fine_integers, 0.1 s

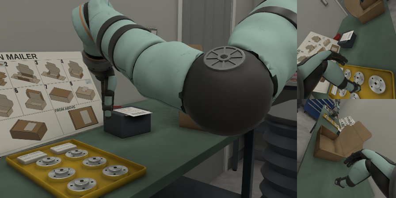R 438 -397 167, 9 18 -98, 45 87 21, 44, tips 13 11 105, 18 68 105, 4 67 105. L 377 403 143, 0 1 -100, -80 60 1, 67, tips 13 0 104, 18 -79 105, 3 -79 105. Base. Camera -114 760 276, 70 -69 -18, -70 -71 0
43794,-39722,16713,7232,29920,3134,4423,1275,1059,10482,1783,6750,10506,360,6734,10507,37721,40267,14328,13961,-28127,-106,6661,1265,36,10444,1755,-7900,10541,346,-7871,10497,0,0,0

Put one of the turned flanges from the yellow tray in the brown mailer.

43737,-39791,16710,7232,29910,3156,4385,1273,1066,10483,1849,6757,10489,358,6695,10502,37522,40222,14021,13841,-28194,-117,6658,1271,101,10460,1762,-7958,10529,344,-7856,10496,6,12,-2
